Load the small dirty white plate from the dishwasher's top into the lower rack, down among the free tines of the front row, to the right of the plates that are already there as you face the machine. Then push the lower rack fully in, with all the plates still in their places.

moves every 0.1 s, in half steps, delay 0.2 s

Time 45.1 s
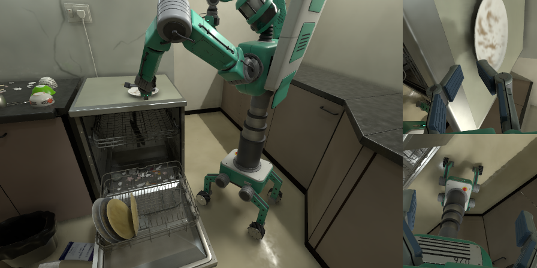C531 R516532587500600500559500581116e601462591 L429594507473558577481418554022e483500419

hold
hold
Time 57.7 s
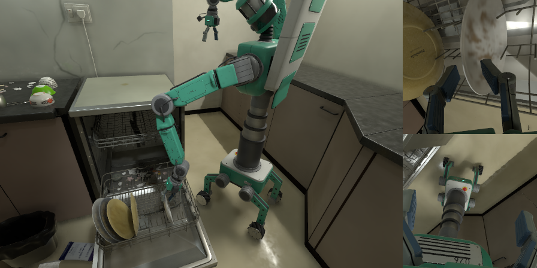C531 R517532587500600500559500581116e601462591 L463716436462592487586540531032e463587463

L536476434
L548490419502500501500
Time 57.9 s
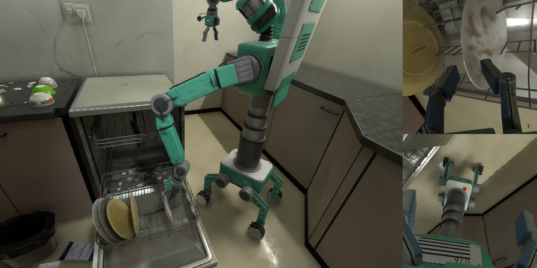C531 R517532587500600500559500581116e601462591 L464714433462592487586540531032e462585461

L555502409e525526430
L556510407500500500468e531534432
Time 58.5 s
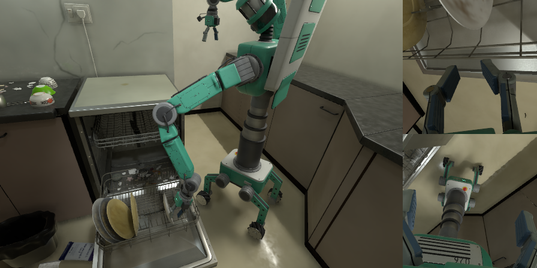C531 R517532587500600500559500581116e601462591 L479715406463592487587539531032e469591442

L514574483
L503564505
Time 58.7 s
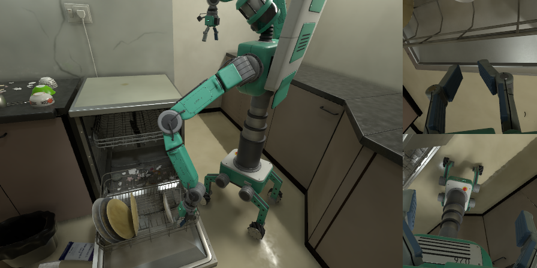C531 R517532587500600500559500581116e601462591 L484721398463592487587539531014e475599438

L496542520
L494518523
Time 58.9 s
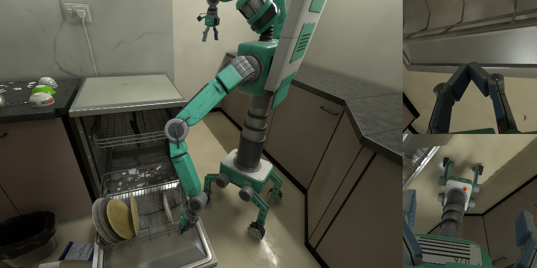C531 R517532587500600500559500581116e601462591 L485730395463592487587539531000e482607438

L495502515
hold
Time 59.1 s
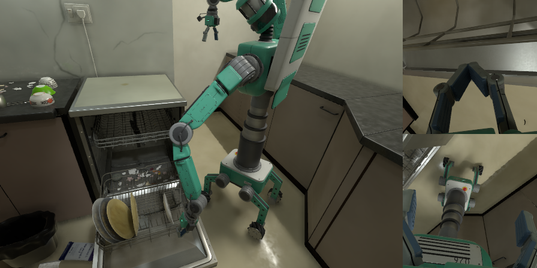C531 R517532587500600500559500581116e601462591 L485735397463592487587539531000e485611440

L501496503
hold
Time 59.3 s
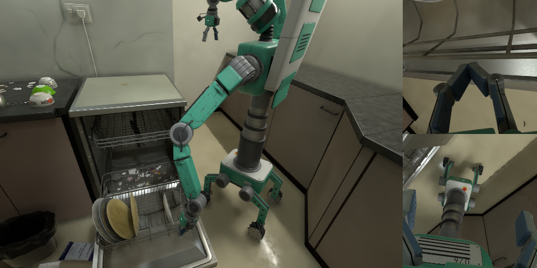C531 R517532587500600500559500581116e601462591 L484736399463592487587539531000e485611441

hold
L499496504
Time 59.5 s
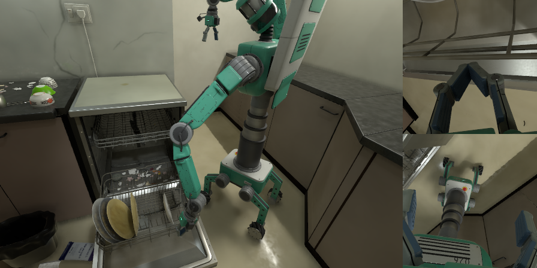C531 R517532587500600500559500581116e601462591 L484736399463592487587539531000e485611441

L496494511499500502500
L492494518
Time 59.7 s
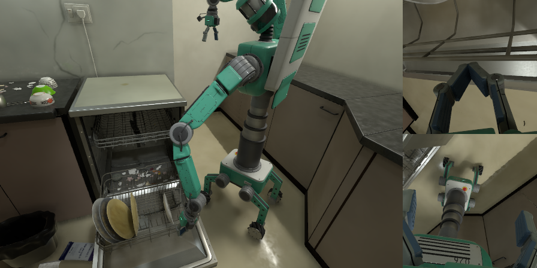C531 R517532587500600500559500581116e601462591 L484736399463592487587539531000e485611441

L490494524
L487494532
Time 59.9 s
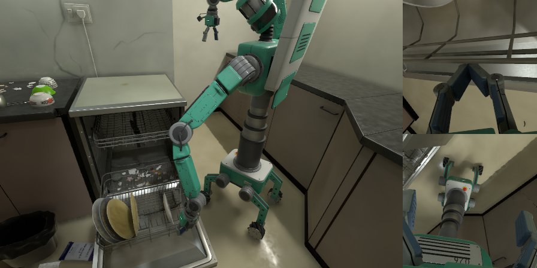C531 R517532587500600500559500581116e601462591 L484736400463592487586540531000e484611442

L486496542
L479496563501502503500
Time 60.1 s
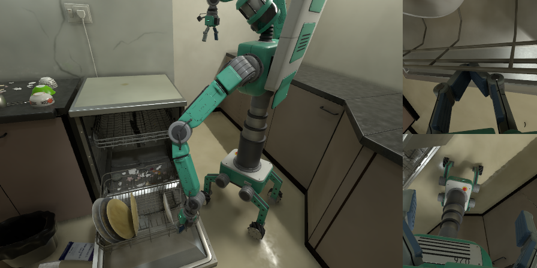C531 R517532587500600500559500581116e601462591 L483736402462592487586540531000e483610443

L473496577503502503500e481488532
L468498592511500504500
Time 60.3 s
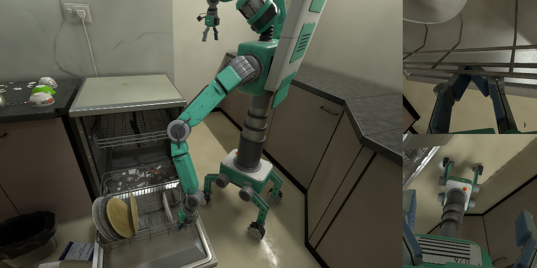C531 R517532587500600500559500581116e601462591 L481736406463592487586540531000e482610445

L464498604521500507500
L462496610525502508500
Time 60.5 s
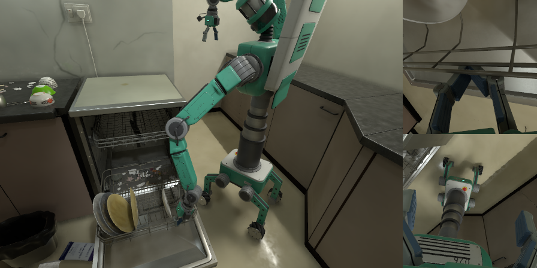C531 R517532587500600500559500581116e601462591 L479735414462591487586540531000e480608449

L462496610525502508500
L462496610525500508500
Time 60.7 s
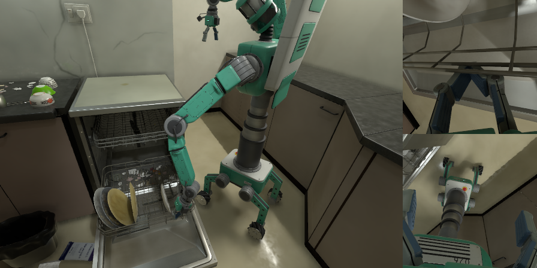C531 R517532587500600500559500581116e601462591 L475736424460591494585540534000e478607452

L463494608525500508500
L463494606525500508500e497500516
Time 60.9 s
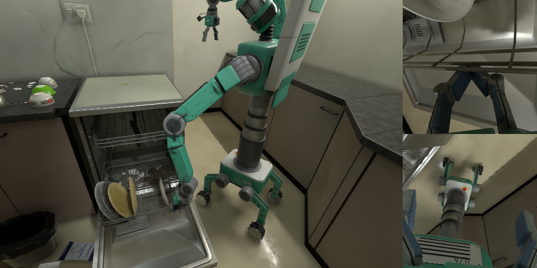C531 R517532587500600500559500581116e601462591 L471736436457590502584539537000e476606455

L463494606525500508500
L463494606525502508500
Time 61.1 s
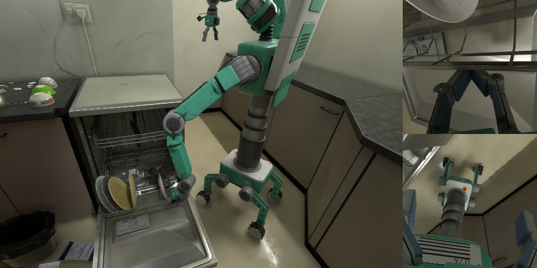C531 R517532587500600500559500581116e601462591 L467736448455589511583537541000e476605457

L463492606524502510500
L464492604518500508500
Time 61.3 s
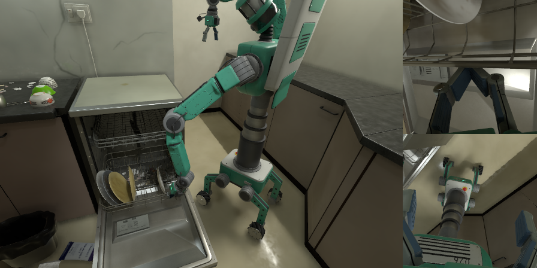C531 R517532587500600500559500581116e601462591 L463736459453586518582536544000e475606459

L464492604511500504500
L464492604506500502500
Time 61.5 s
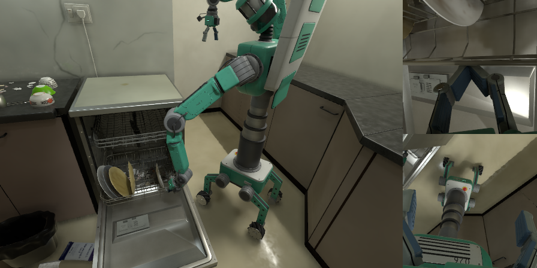C531 R517532587500600500559500581116e601462591 L459736471450582526581534547000e476607463

L464492604e503502547
L465492600
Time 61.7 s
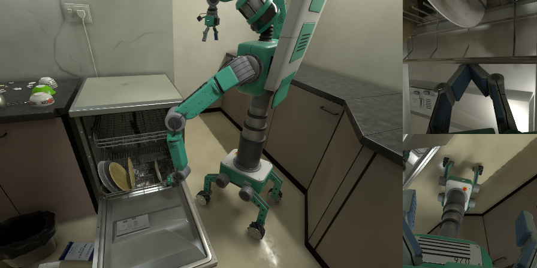C531 R517532587500600500559500581116e601462591 L455736482449581530581533548000e476607467

L469492595
L473492582
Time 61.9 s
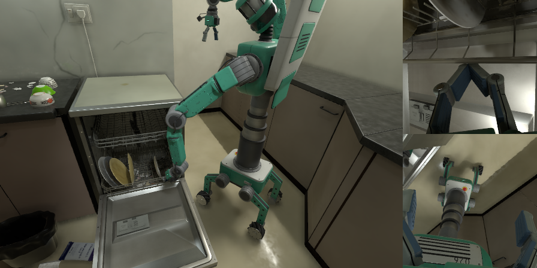C531 R517532587500600500559500581116e601462591 L451736493449580530581533549000e477607473

L478492567
L485494546
